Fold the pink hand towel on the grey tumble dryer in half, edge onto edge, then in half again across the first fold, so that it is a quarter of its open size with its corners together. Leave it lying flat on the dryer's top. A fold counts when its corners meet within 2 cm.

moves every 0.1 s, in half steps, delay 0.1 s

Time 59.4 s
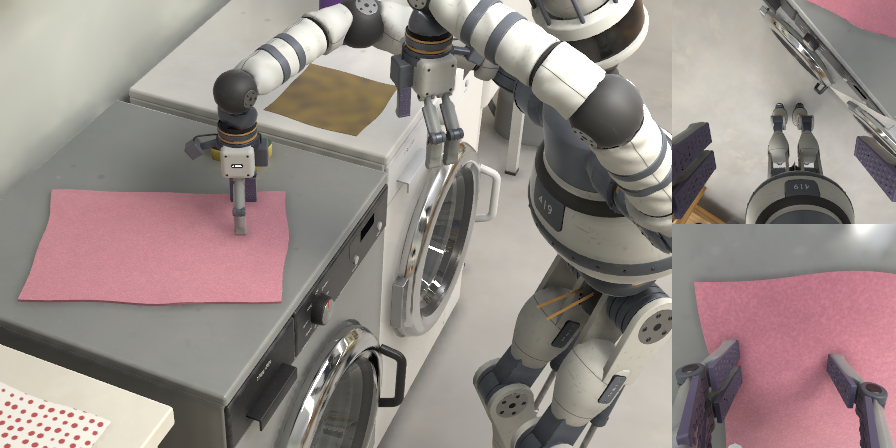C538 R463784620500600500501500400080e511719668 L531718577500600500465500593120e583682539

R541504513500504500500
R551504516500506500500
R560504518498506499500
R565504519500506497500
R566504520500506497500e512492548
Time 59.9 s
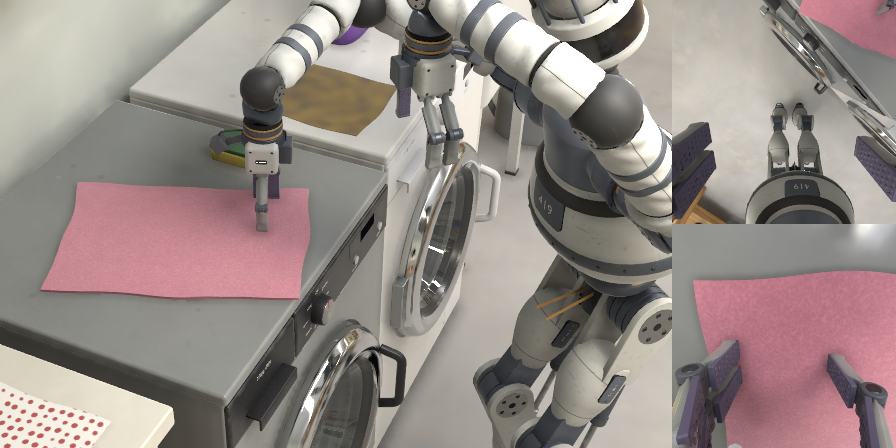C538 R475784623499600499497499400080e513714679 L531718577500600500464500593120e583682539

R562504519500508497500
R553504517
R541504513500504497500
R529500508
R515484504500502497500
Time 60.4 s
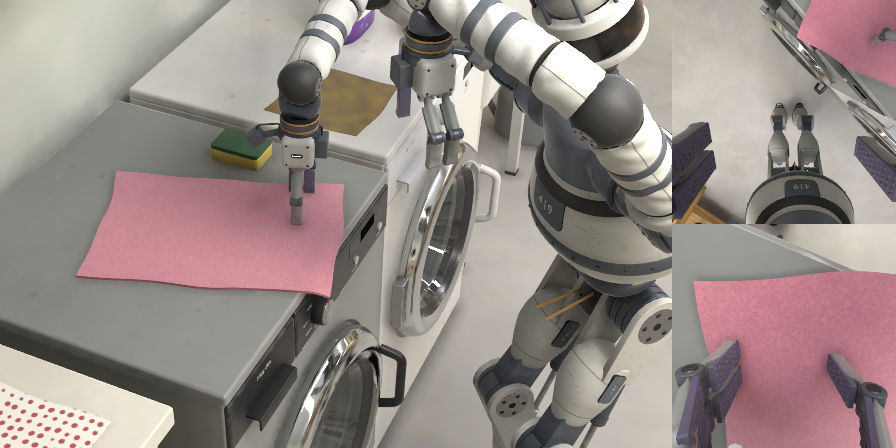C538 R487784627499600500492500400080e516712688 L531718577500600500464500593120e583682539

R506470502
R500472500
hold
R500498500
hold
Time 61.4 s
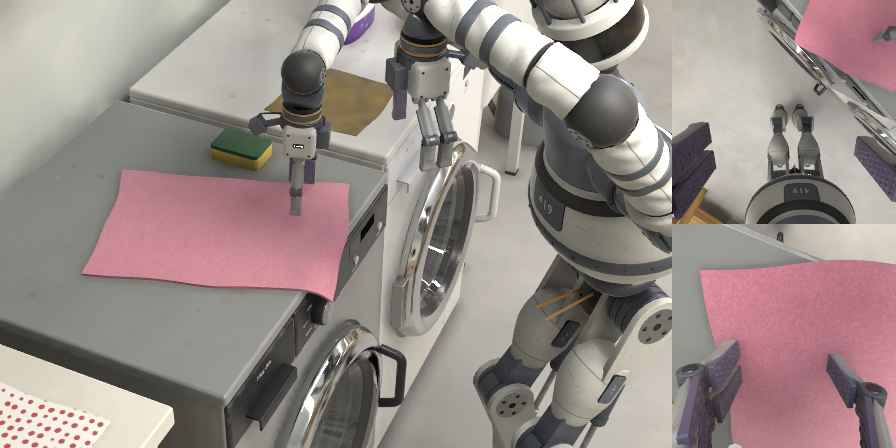C538 R485779627495600501492500400080e517710687 L529721579499600500467500594120e582682540

R412486485508498532500e492496465 L447572540498520506500
R404486485507498536500e492500462 L445576543499520507487e473522514
R403486483507498536500e491502460 L445578546499520507500e453534524
R403480481507498539500e495498455 L445572546498520509492
R406492483508500538500 L444582544499520507500
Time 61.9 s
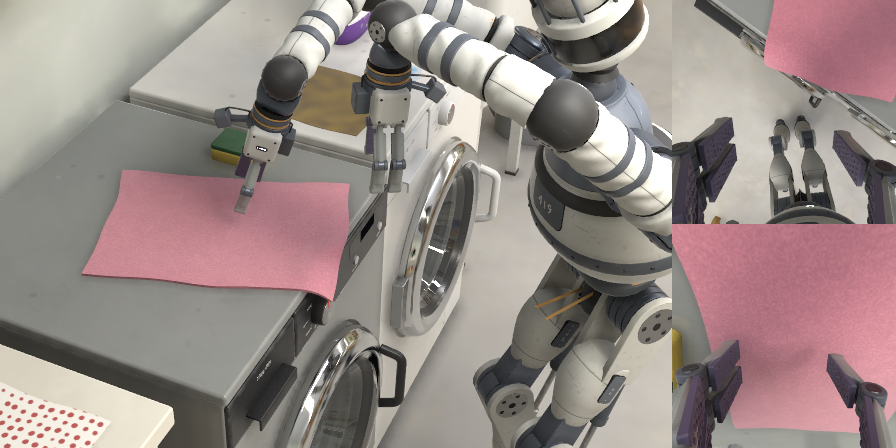C538 R459775622465593507493505400080e515709674 L514742590494600498485501599081e568690547

R401484482505498538500 L442574543501520508500
R406490483508498535500 L445578543499520507500
R409490483506498533500 L446574541499518507500e461548535
R414492485505498529500 L450568539499516507500e461550535
R422498486504498524500 L454564538499512507500
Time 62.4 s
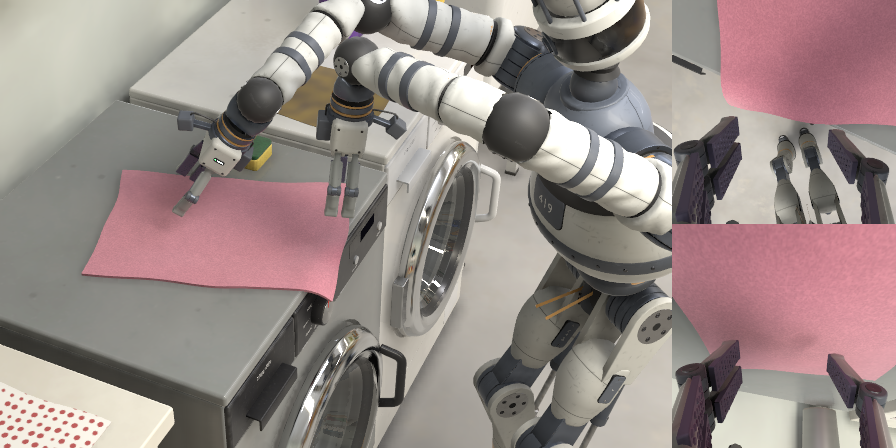C538 R438772618443581511492508401080e513712664 L502759600490599499500501600081e560699556

R428500488503500518500 L457558535499510507500
R433500487502500517500 L459552531501508506500
R449502490502498514500 L468540523500506503500
R467502494502498510500 L480526515500504503500
R483500496 L491512508
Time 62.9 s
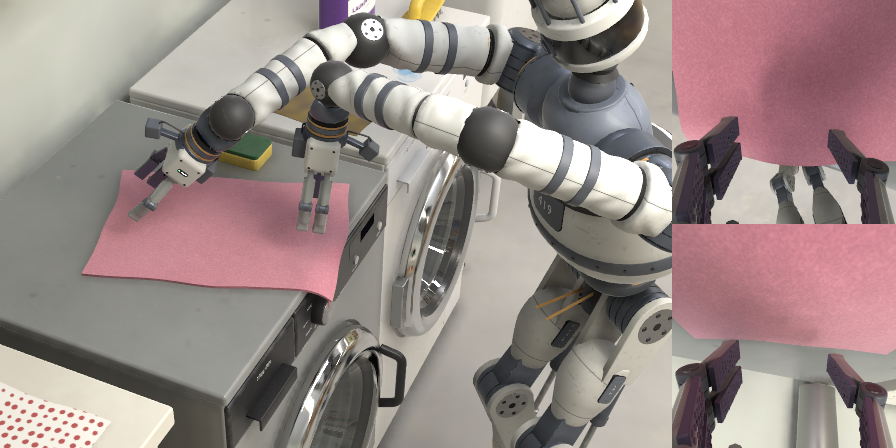C538 R421772615432572513492510401080e512722651 L492773608487599499508502600081e553711567

hold
L499500502
hold
hold
R499514502498500499500 L497516503500500503500
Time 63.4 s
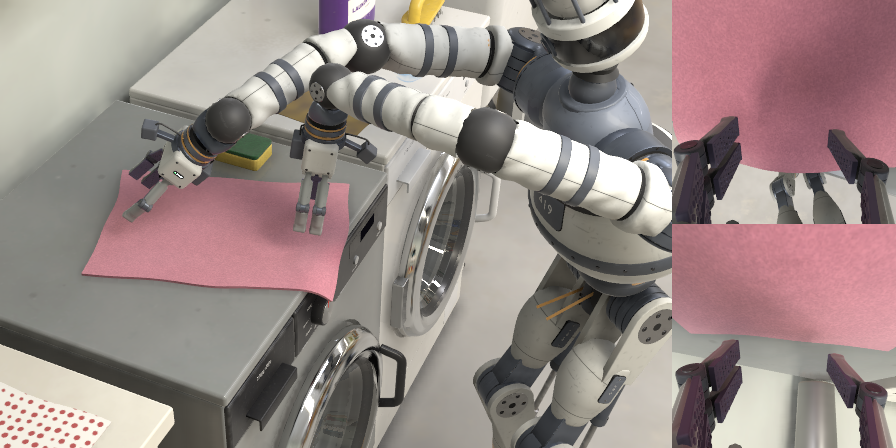C538 R421773615432572513492510401080e512723650 L491773608486599499508502600081e552712567

R497528503 L496530505499500504500
R496538505498498496500 L497538507499498504500
R496536505 L498534509499498504500
R497530503500498497500 L498530506
R500524500 L499524502
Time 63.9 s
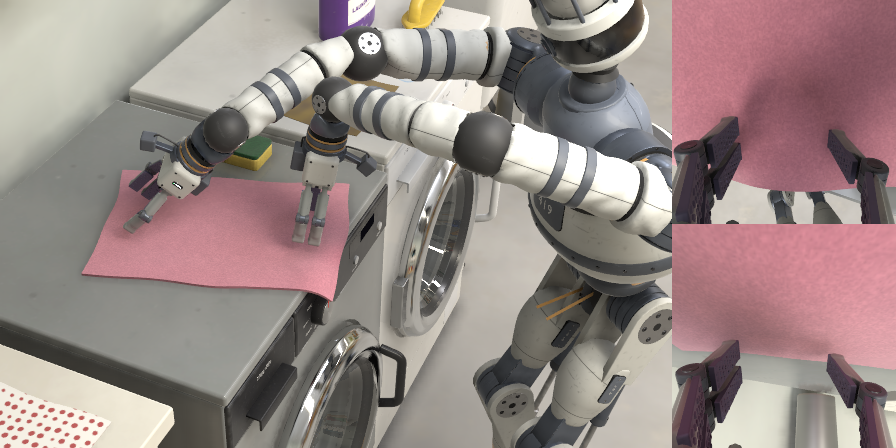C538 R420780616433573512493509401080e511727650 L491781610483598498507503600081e552714568

R500520500 L500518500502500501500
R500514500 L500514500
R500510500 L500508500500500500497
L500508500500500500508
R500508500
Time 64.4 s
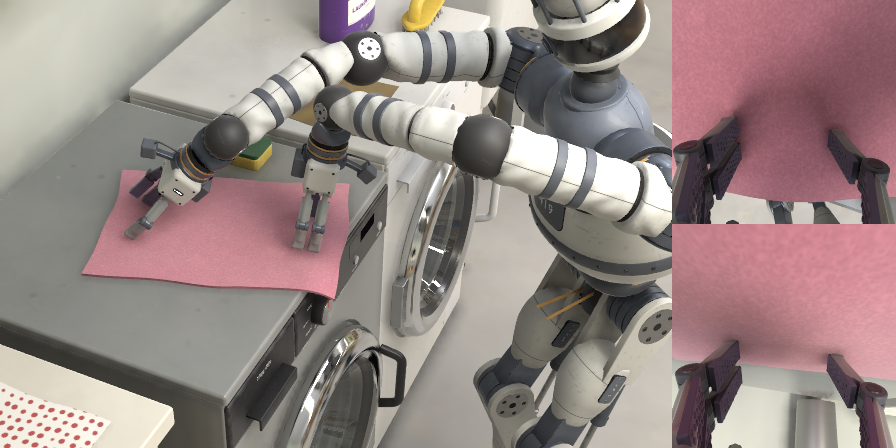C538 R420782616433573511493509401080e511728650 L491783610482598499507502600082e551715567

hold
hold
hold
hold
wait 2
R500506500500500497490 L500504500500500500490
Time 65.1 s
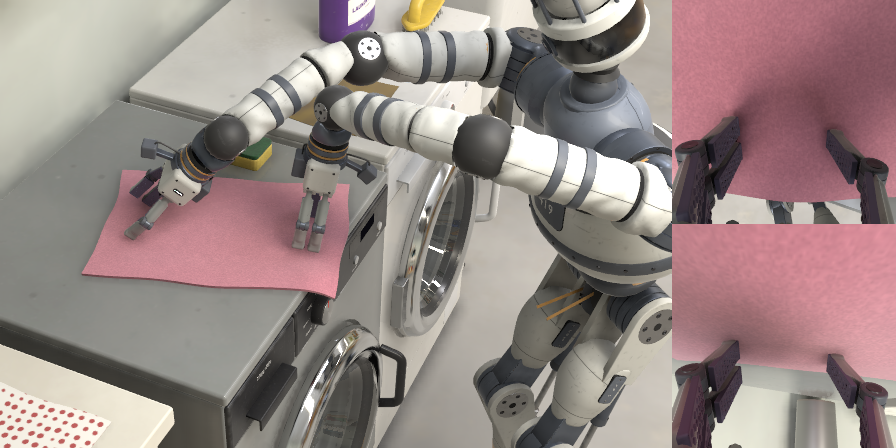C538 R420782616433573511493509401080e511728650 L491783610482598499507502600080e551715567

R500506500501500498490 L500502500500500500490
R500504500501500498490 L500502500498500499490
R500502500503500500500 L500500500
R500504500504500498490 L499500502500500500490
R498504499504500498490 L499500502500500500490
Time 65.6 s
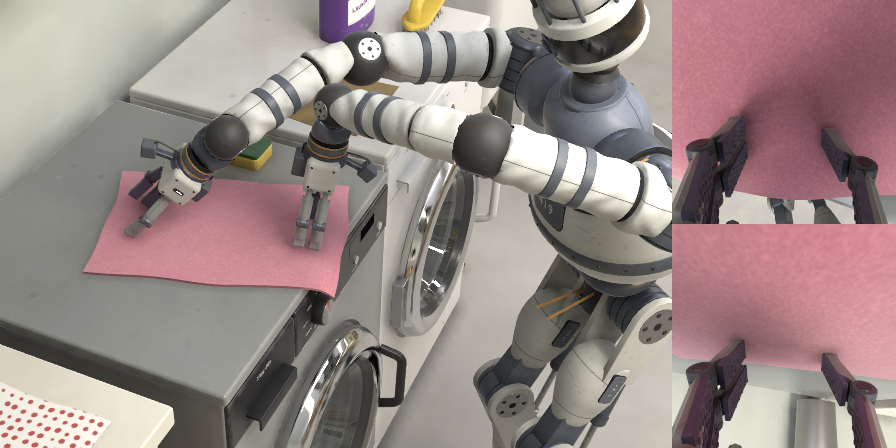C538 R420782616433573513493511401063e511728649 L491783610482598498507503600062e552714568

R500504500507500498490 L500502500498502499490
R500504500507500498490 L500502500498502499490
R500506500508500499490 L499504502497500500490
R498506499508500499490 L499504502497500500490
R500508500508500499490 L500504500497500500490
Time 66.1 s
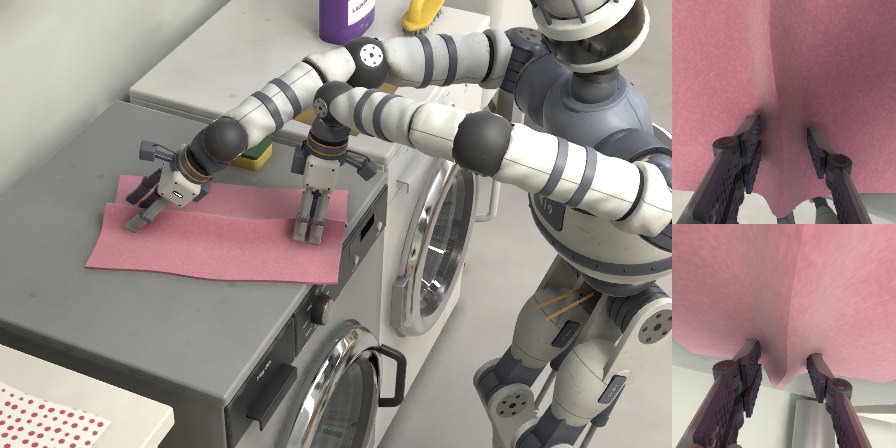C538 R420782615434573517493517402041e512730645 L491782610482598497508505600042e552714569

R499508502508502499490 L500506500498500499490
R497508500506500499490 L502506501500500500490
R497510500501500498490 L502508501500500500490e497508495
R498510499501500498490 L500508500500500500490
R500510497500500500490 L499508502501500498490
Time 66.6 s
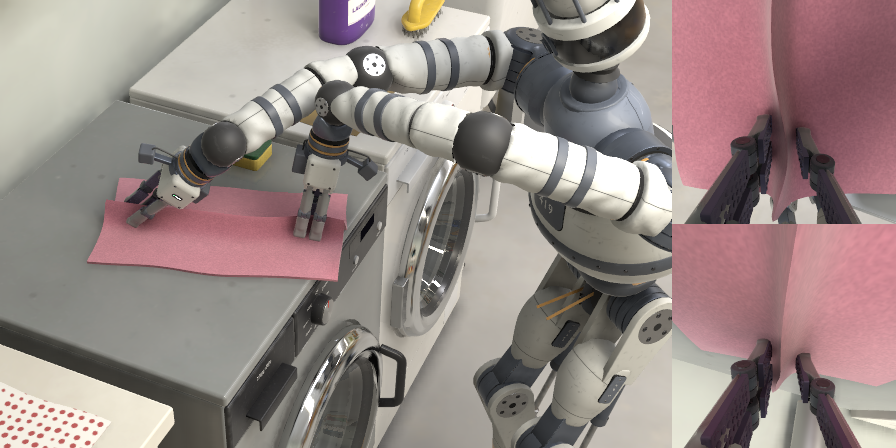C538 R420781616434572520493521402014e513732642 L491782610481598496507506600014e551715568

R500512497498500499493 L500508500501500498493
R498510499498500499494 L499506502500500500494
R500504500493502499500 L500498500500502500500
R499494502487504500500e492488529 L500488497501504498500
R499478507479506501500 L499468494504506498500
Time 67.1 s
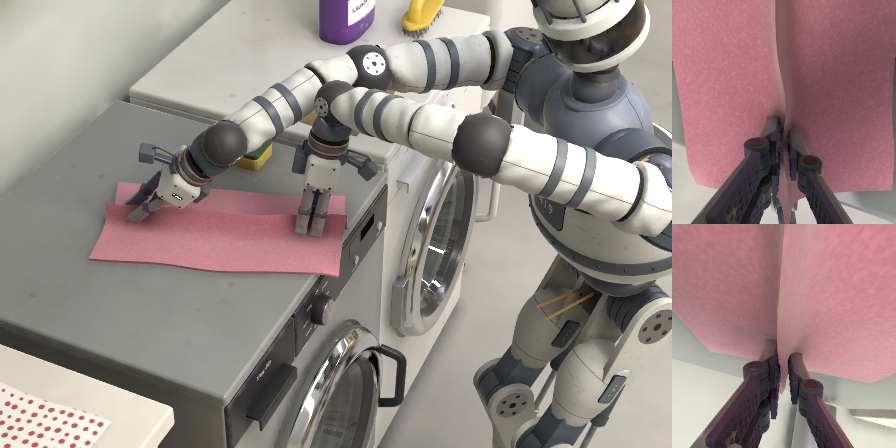C538 R420781616434572519492519402007e513731643 L491782610482598496508505600006e551715568

R500458513472508503500 L500450490506508499490
R505438519469514503500 L501436483501514498500
R510434526473522501490 L502432476497520497500
R512428533479528501500 L498428468493528499500
R514424540483532502500 L496424461490532500500
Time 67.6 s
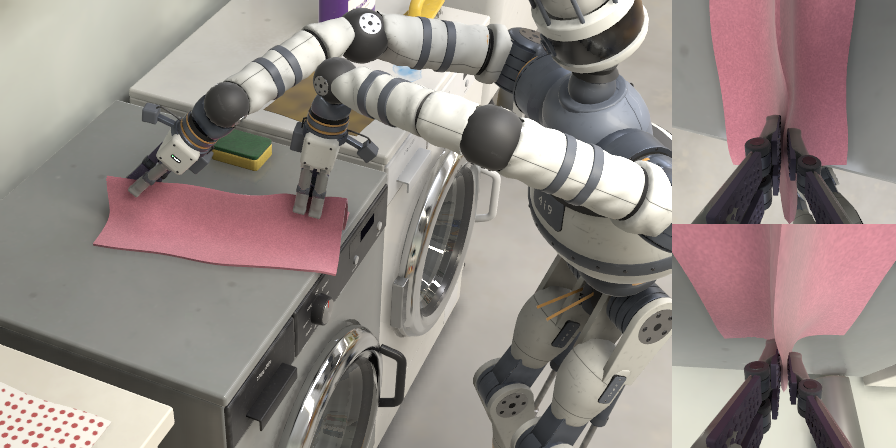C538 R422767621434574512477495403006e512718657 L490766605482598499523506597005e554707564

R520430542487536503500 L494432459487536500500
R523442542487538503500 L490446461486536502500
R526454541487538503500 L484458459485536503500
R529462541489538504500 L483466461485536506500
R533470539489540504500e509478520 L483470461485536506500e501494483
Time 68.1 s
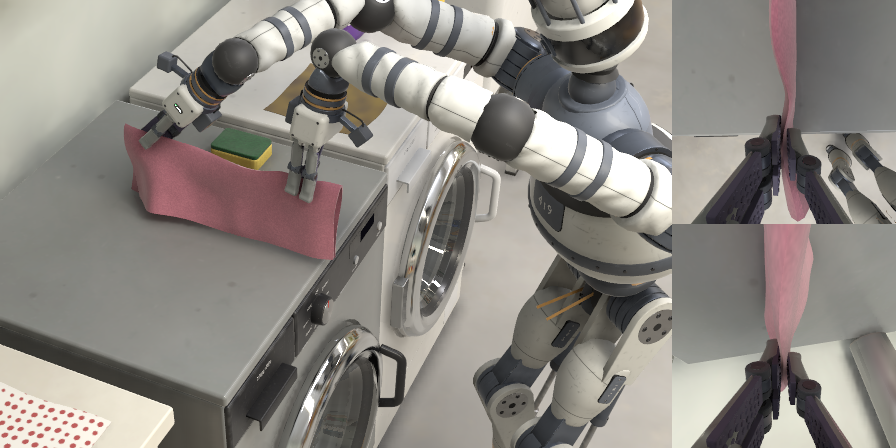C538 R428752631437574523450483415004e515708662 L488752594478597494551517584005e557703562

R534472538488540506500 L482472462485536506500
R536476534488538506500 L476478466487536507500
R539480534489538507500 L474480469488536508500
R543484530491540508500 L473486470488538508500
R544486528491540508500 L470490471490538510500
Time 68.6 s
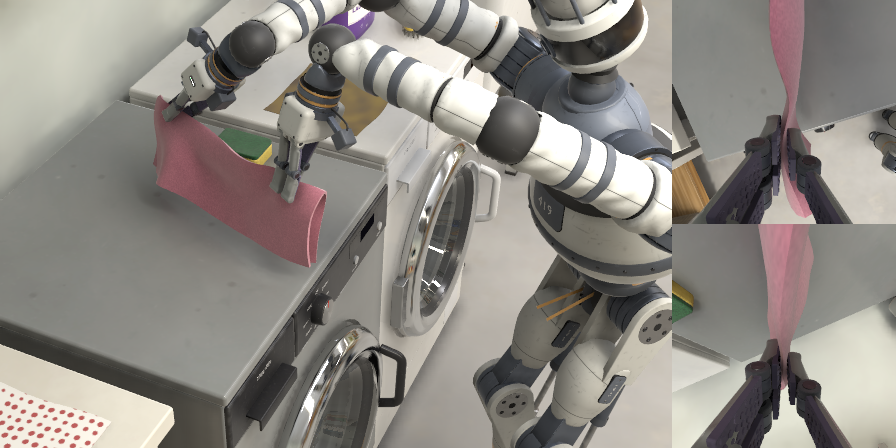C538 R437747639441573535427471438004e518702668 L482746586470595491574529561005e557702558

R544488525491540508500 L469490472488536511500
R547490525491540508500e511486512 L469490475490536512500
R548492523492538509500e508488509 L469492478490536512500
R548494520492538509500e508488506 L467496481493536512500
R550496515494540511500e508488496 L463498485493536512500
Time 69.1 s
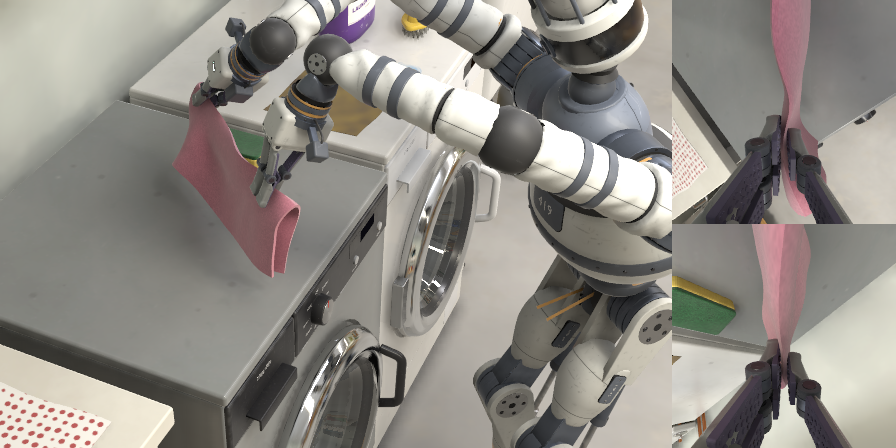C538 R448744645447571546415461463004e520698670 L475743580460591494585540536005e558703554

R552500509496540512500 L460502489494536513500
R553506504497540513500 L461506491495538516500
R553504504497540513500 L459504493496538517500
R554504503496540512500 L461504494497536516500
R554506503496538512500 L460508496496536515500
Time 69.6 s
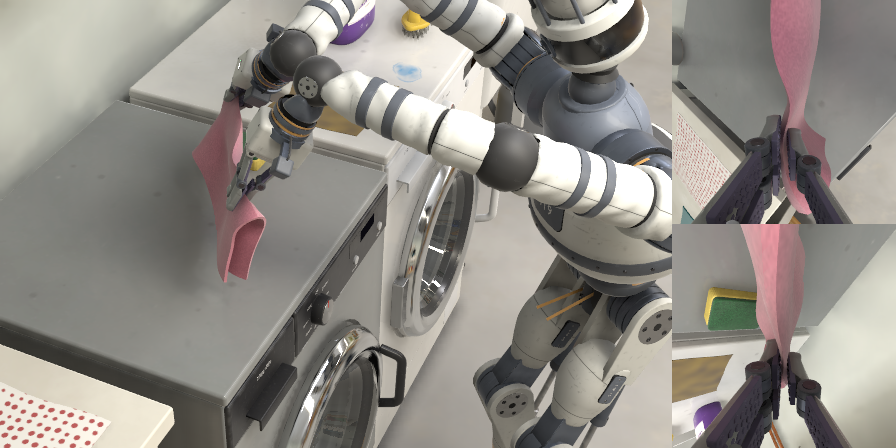C538 R462745646458568560414449497004e523695668 L464744577448585507586552503005e556708549

R554512500498538512500e510488472 L461514497497536516500
R554522497500540513500e509490463 L460524501497536516500
R550532492500538513500e509492453 L462534503500536516500
R546540491500534510500e504500457 L464540507502532514500
R538536492499528507500e503502464 L472536506501524511500
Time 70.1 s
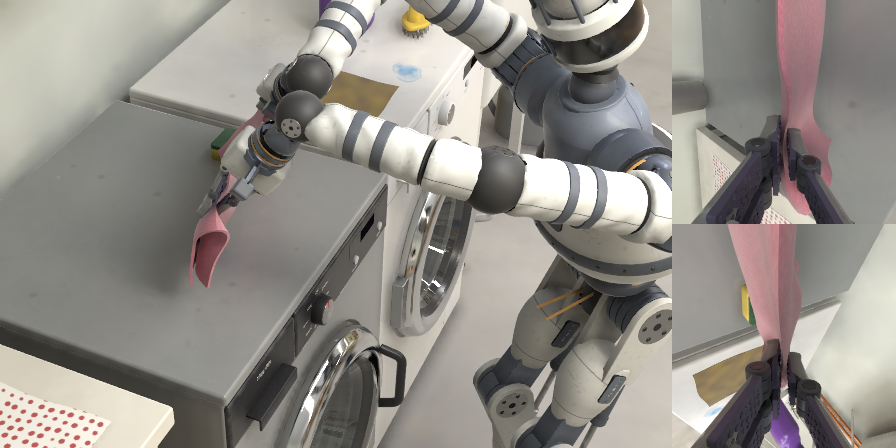C538 R475751645471564571423440523004e525693659 L455751577443579523576561477005e552717549

R525524494501520506500e503502474 L481526505501516508500
R513510497 L490512502501508506500
hold
hold
hold
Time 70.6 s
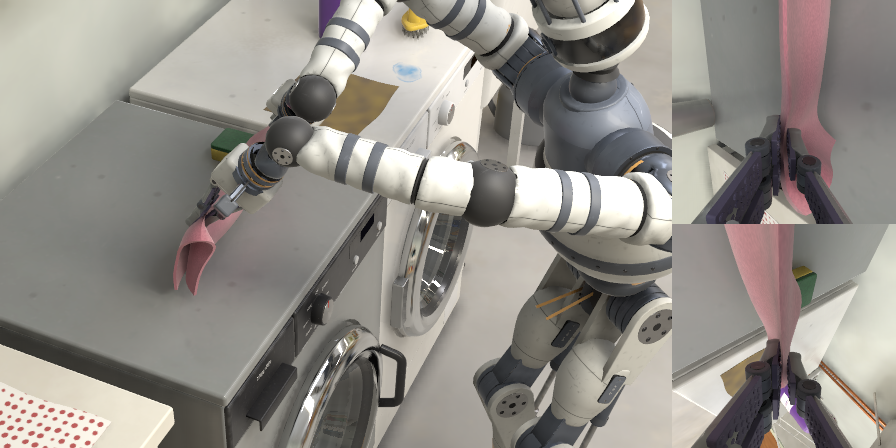C538 R478754644476563573427438529004e525693656 L452754578442576528571564472005e551721549

hold
hold
hold
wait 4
R508504499500502500500 L507504495
R518510494503504500500 L518508491498500499500
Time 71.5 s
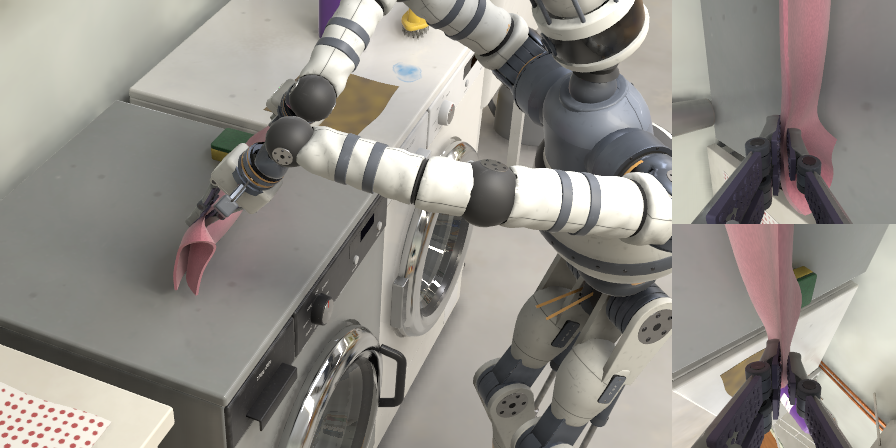C538 R478754644476563573427438529004e525693656 L452754578442576527571564472005e552721548

R534516486504504498500 L535514482497500497500e523494436
R545524482505506497500e508500471 L549522478497500497500e529494423
R552534480507506495500e512500456 L559532475497500497500
R552540480507506495500 L561540475498500496500
R551550482505506497500 L559550475499498494500
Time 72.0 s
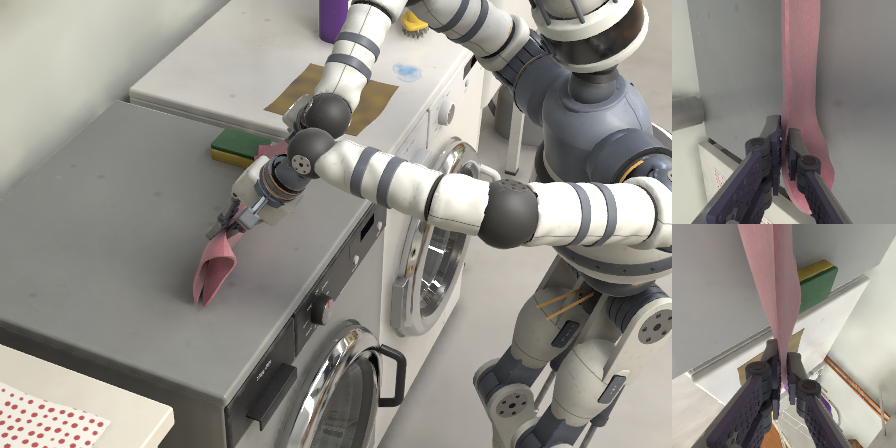C538 R487759641479561576426439528004e527693650 L461758574442577525572563472005e557719534

R547558484505504497500 L552558477499498494500
R541560484 L543560481
R536556488 L537560483498500496500e518516468
R528546491 L531554487e512518476
R521534494500502497500 L524546489e511514480
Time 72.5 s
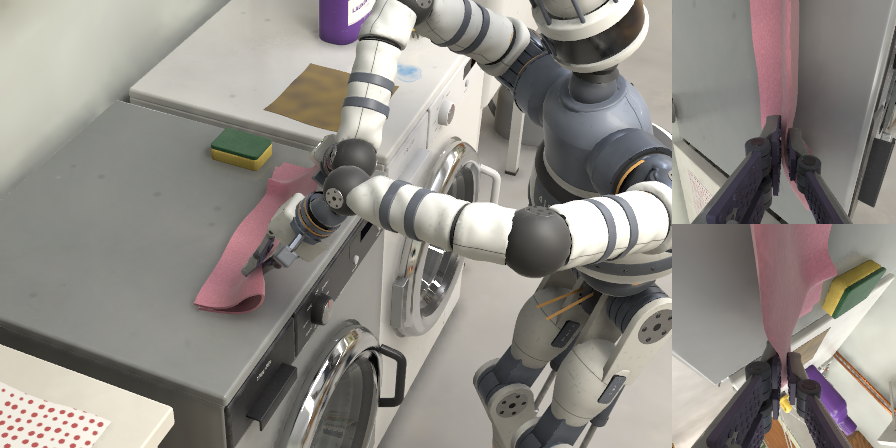C538 R498774636481558579426439527004e527698640 L474773569444579524574561473005e565721520

R515522497 L515532491e507508488
R511514499 L509522495497500497500e501508496
L505510497
L501506498
hold
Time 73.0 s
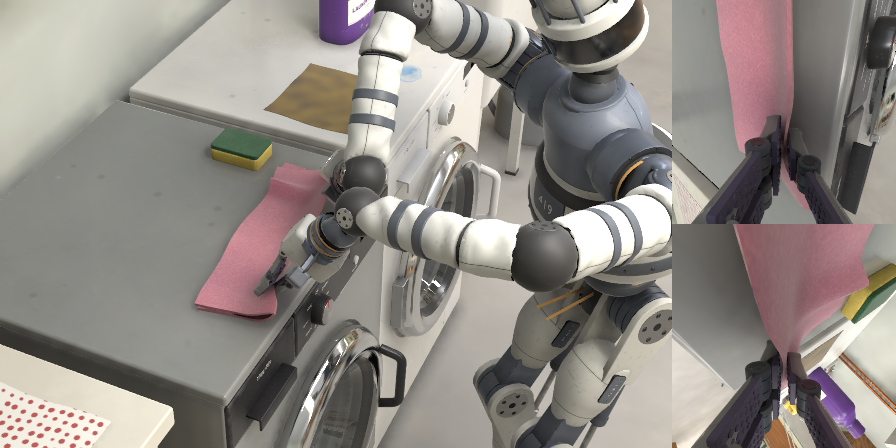C538 R501778635482559579425440528004e526700639 L477779568444580524575561472005e566723519

hold
hold
hold
L500500500500500500500
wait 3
R500502503500500500517 L501502498498500499517
hold
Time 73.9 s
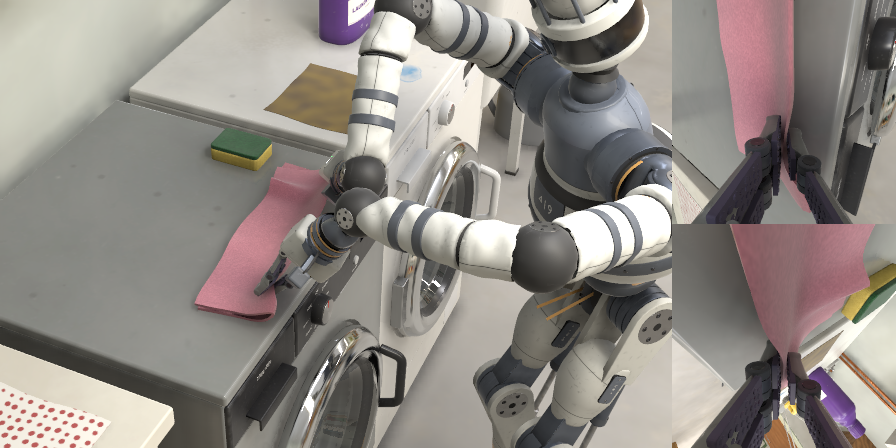C538 R501778635482559579425440528004e526700639 L477779568444579524574561472005e566723518

hold
hold
L498502499
R500500500
R500500497500500500506 L502500501500500500505
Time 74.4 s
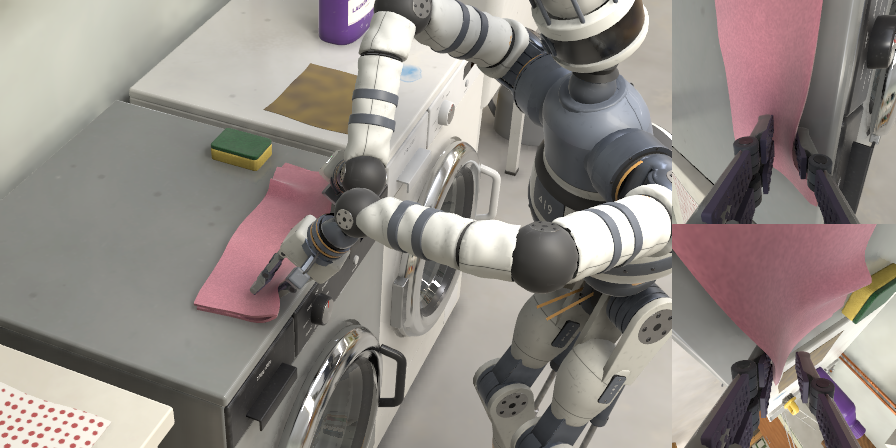C538 R501778635482559579425440528021e526700639 L477779568444580524575561472022e566723519

R501496493 L506496499
R503490487500500500506 L509488495498498499504
R505480478 L519476489
R507470469500502500509 L527464486500498497500
R507468469495506503500 L532458482501496496500
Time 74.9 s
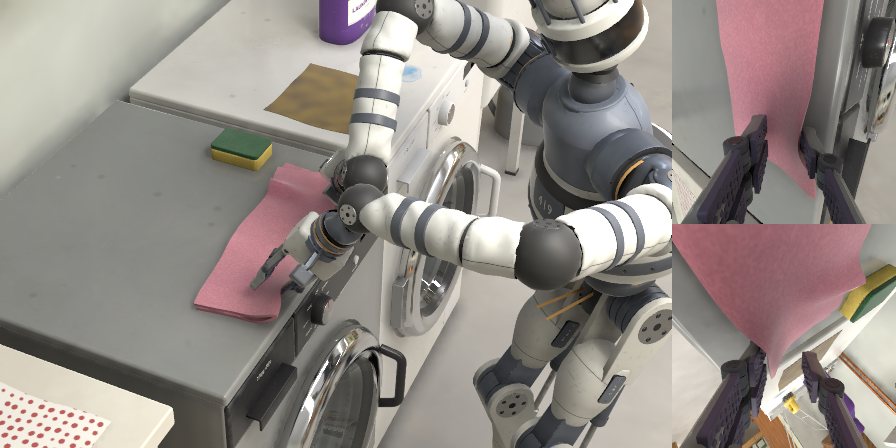C538 R501776633482559579425440528034e527699638 L479777567444580523575560472032e567721517

R503470477489512507509 L533460475501494493504
R496476492482518509500 L533466472500492490500
R492480501478524511510 L532470467500490487500
R491482505474526513500 L530472465500488487500e521488486
R489482507474526513509 L533476465498488486504
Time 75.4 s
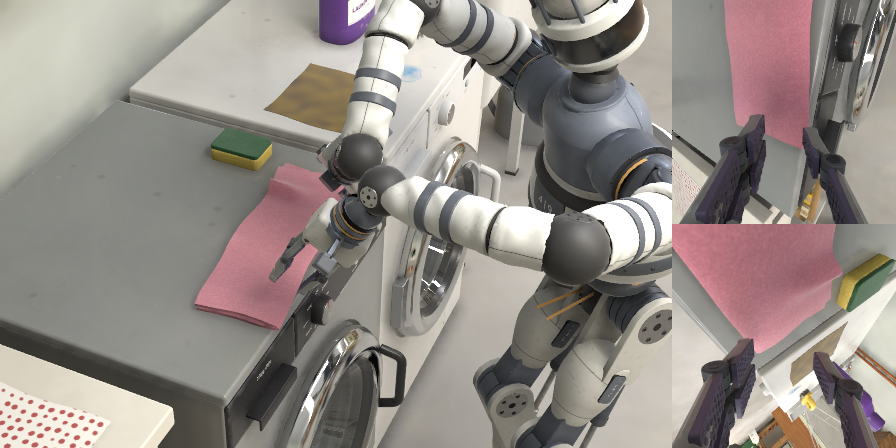C538 R501768628489568572435440546062e529694642 L488767560449584520581555478035e576714512

R489482507474526513500 L532476464498486486500
R491482508474528513503e498482547 L532474464498486486506
R491484508476526514500e498484547 L532474464500486487500
R489486507476526514500 L530476465500488487508
R487490507474526513500 L532478464498488486500
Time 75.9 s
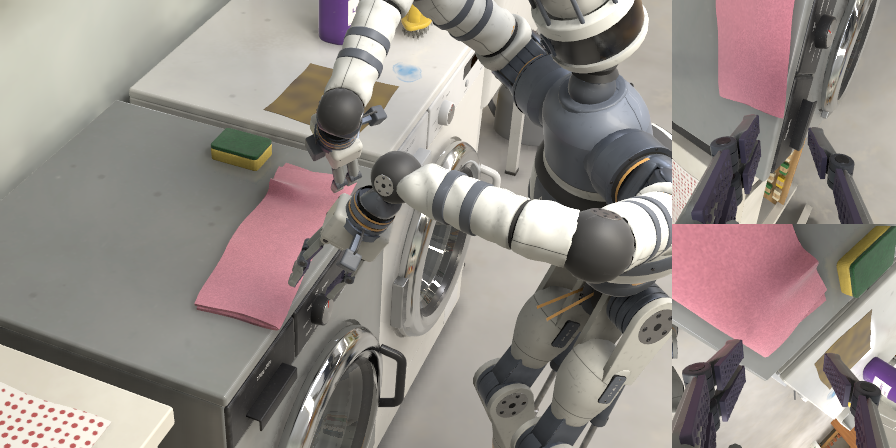C538 R499764630495582557456447572074e529689654 L496760551456589514588546488049e582710510

R485496509474526513500 L532484464498488486508
R484500510474526513500 L530486465498486486500
R484502510474526513500 L532488464498486486508
R484504510474526513500 L533490465498488486500
R484506510474526513500 L532490464498488486509e515500491
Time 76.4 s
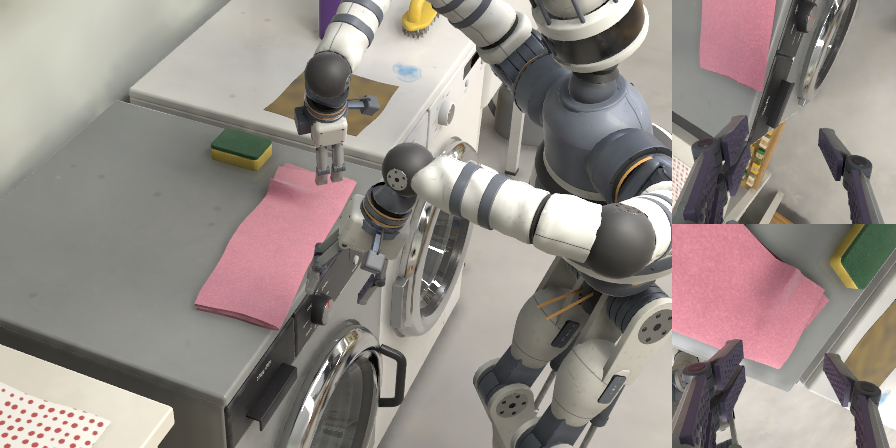C538 R495764633496592538480462590074e530686666 L505756541465593508594535498070e586707508

R482506509476526514500 L532490464500486487500
R482506509476526514500 L532492464500486487508
R482504509474526513500 L532490464498488486500
R483504512474526513500 L530490465498488486508
R480506512474528513500e507504552 L532490467498486486500
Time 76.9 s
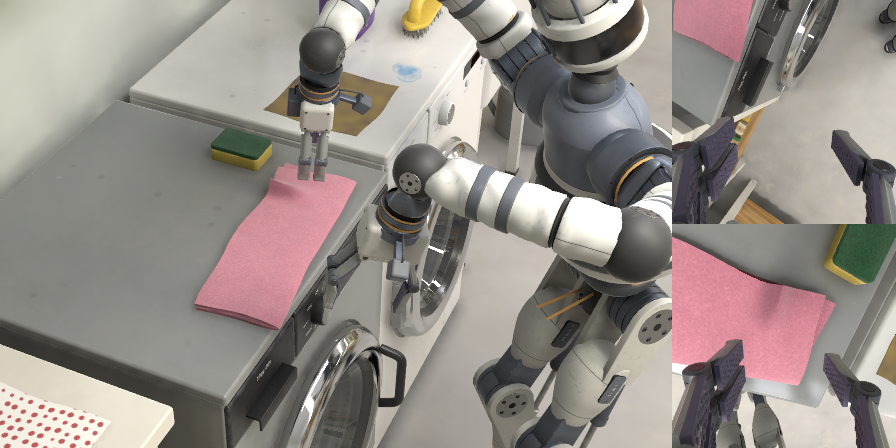C538 R491765635492598518506483598074e532685678 L513754532475597505597525509091e591707506

R480508512474526513500e507506552 L532490464498486486504
R474514513476526514500e506508546 L530492465497488487500
R471520517477524512500 L529494467499490489500
R473522517481520511500 L524496473499490489500
R479516514487514507500 L518496481
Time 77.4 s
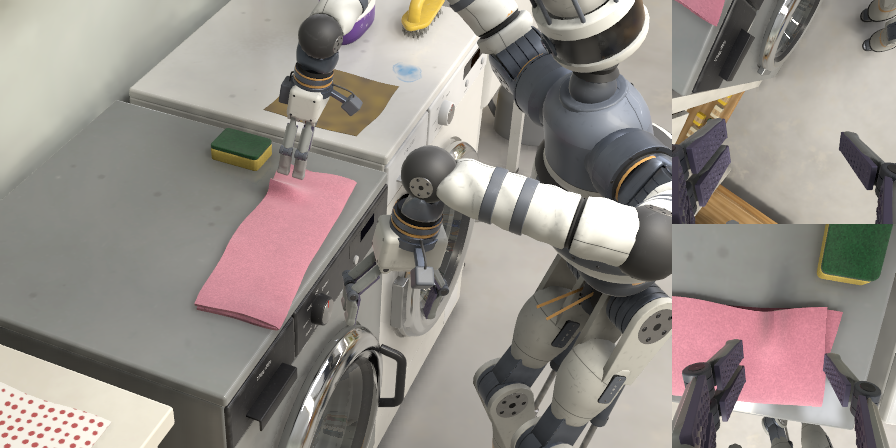C538 R484769639483599499530506595074e533688689 L521752524485599502597515519100e594706505

R488510508493508505500 L509500489498496496500
hold
L500500500
hold
hold
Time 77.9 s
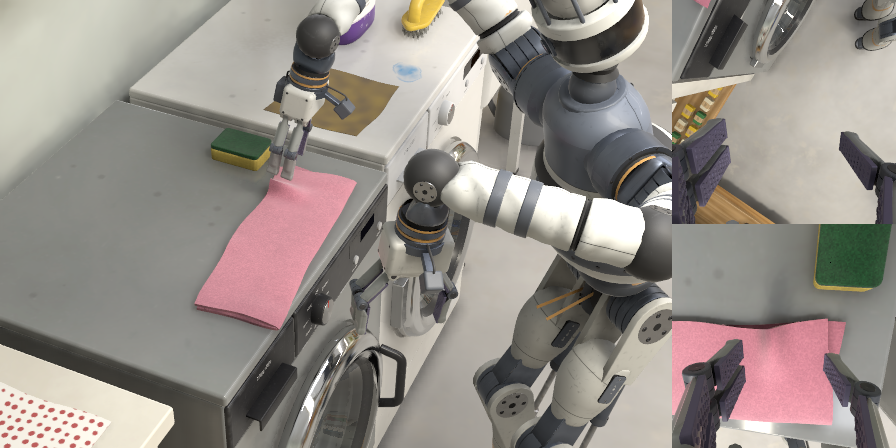C538 R482770640480598496534511593074e533688690 L523751522487599501597512522100e595706505

R492506494505498494500
R487512484510496488500
R482522475512496482500
R480528474515496479500
R484532479514496480500
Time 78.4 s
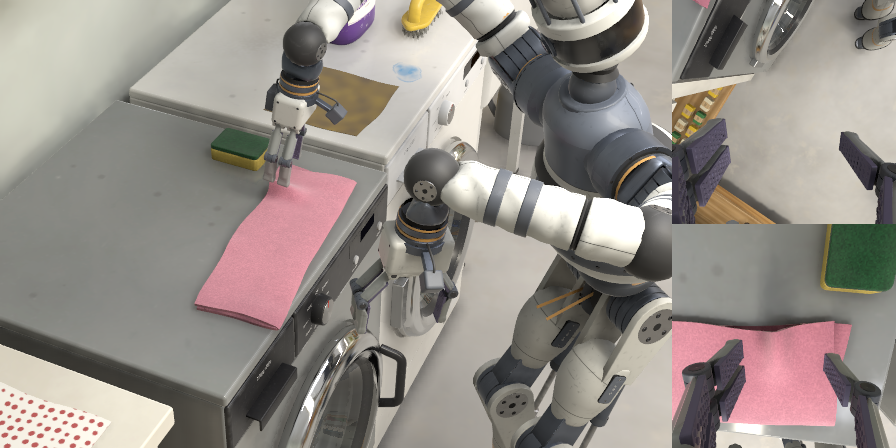C538 R480773637488599501533503594074e529691684 L523751522487599501597512521100e595706505

R490532487508496486500
R497526500506498492500
R502518514
R505510522501500498500
R507504529
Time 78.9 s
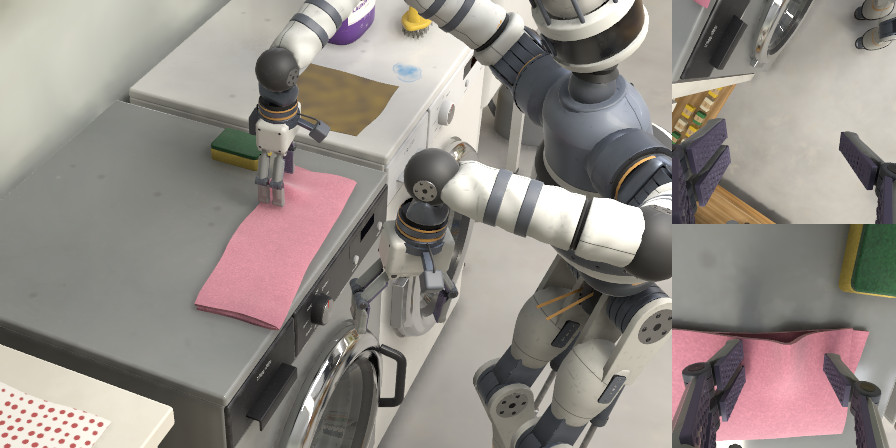C538 R478780636499600510530491595074e522697676 L523751522487599501597512521100e595706505

R509500530
R509500533
R512500533e509498533
R512500533e509500533
R511500534
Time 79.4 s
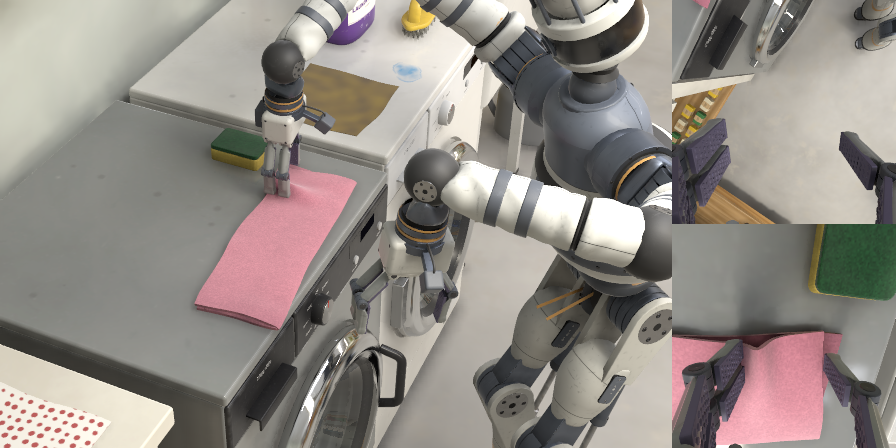C538 R480780644499600509530492595074e524696684 L523751522487599501597512522100e595706505

R509500533
R509498528
R508500519
R504500511
hold
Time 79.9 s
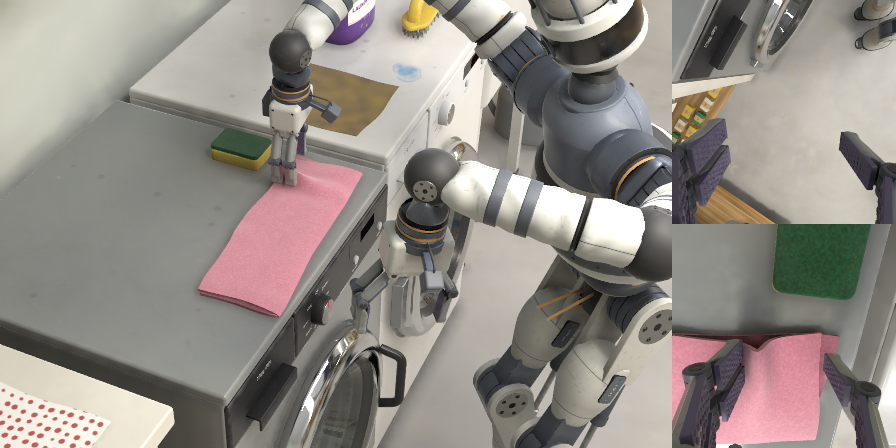C538 R482780651500600509530491595074e527695689 L523751522487599501597512522100e595706505

R500500500
hold
hold
R498484496496502505503
R500472497493502512500
R511476509488504518500
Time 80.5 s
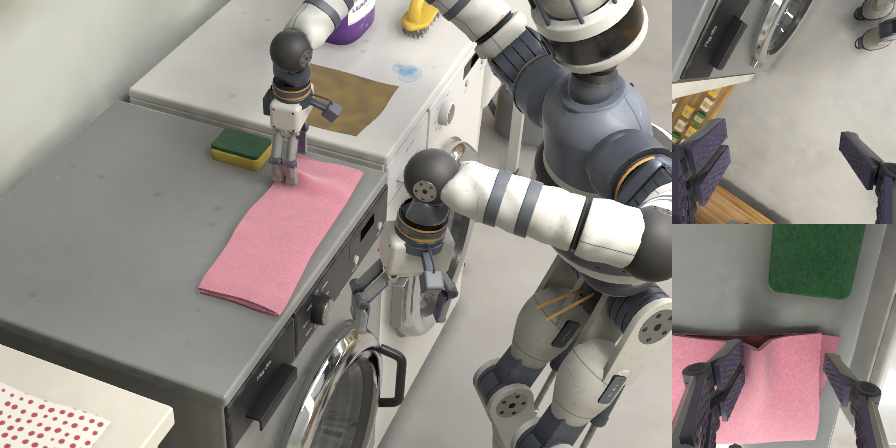C538 R482778651497600508531493595074e529693690 L523751522487599501597512521100e594706505

R525492520486504520500e543492565
R528502523486504520500e538512580
R522506520488502518500e524548591
R510512513491502511500e506556569
R502518507e494542536
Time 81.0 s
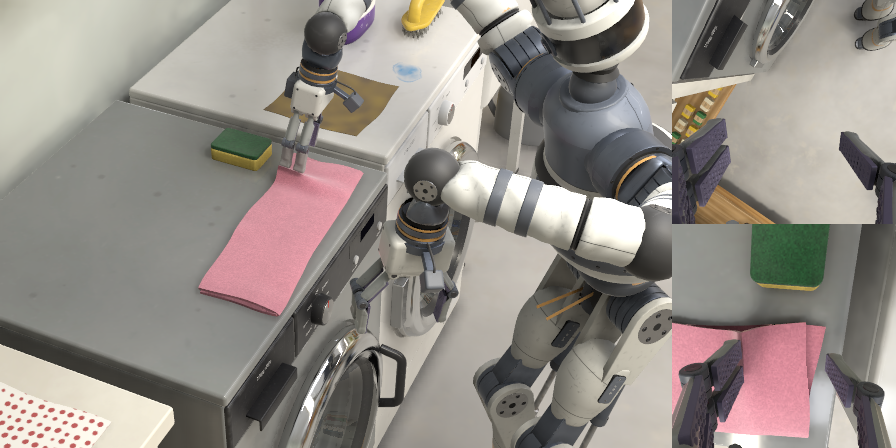C538 R487777655481598497533510594077e536699709 L523751522487599501597512522100e594706505

R500520503e490522510
R500520500e489518504
R500518500e492518507
R500516500e494518508
R500514500e493516505
